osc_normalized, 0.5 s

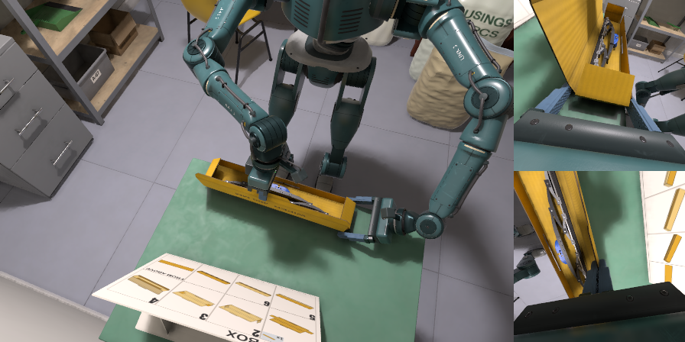R 584 -18 136, 20 0 -98, 98 -1 20, 1. L 524 204 16, 0 -86 -50, -100 -1 1, 97. Base. Camera 906 110 871, -45 -20 -87, -34 94 -4

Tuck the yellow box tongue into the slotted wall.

[-0.062, 0.001, 0.000, -0.007, -0.208, 0.003, 1.00, 0.000, 0.000, 0.000, 0.000, 0.000, 0.000, -0.75, 0.000, 0.000, 0.000]
